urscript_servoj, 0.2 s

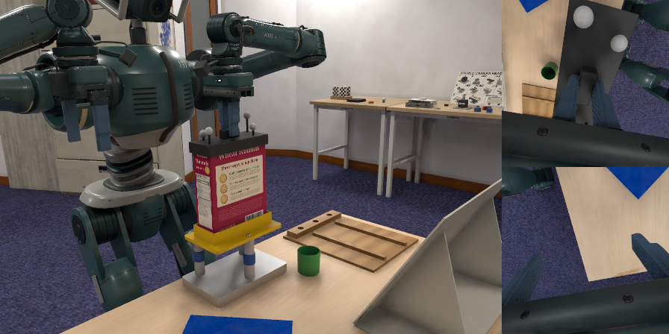R joints 105 75 -75 128 -67 111 -30, 309 -300 1118, 0 0 -100, 100 -6 0, 110. L joints 105 16 -83 107 107 -96 -1, 349 -2 1093, 0 0 -100, -100 6 0, 17. Torso joints 406. Base. Camera 992 -625 1249, -66 70 -26, 73 68 -3
servoj([1.8390, 1.3154, -1.3068, 2.2271, -1.1764, 1.9296, -0.5197]) # right
rq_move(0) # right
servoj([1.8279, 0.2848, -1.4431, 1.8675, 1.8648, -1.6822, -0.0144]) # left
rq_move(215) # left
set_torso([0.406])
set_base([0.000, 0.000, 0.0000])

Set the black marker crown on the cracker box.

servoj([1.8223, 0.2855, -1.4466, 1.8712, 1.8589, -1.6782, -0.0131]) # left
rq_move(230) # left
set_base([0.000, 0.000, -0.0001])
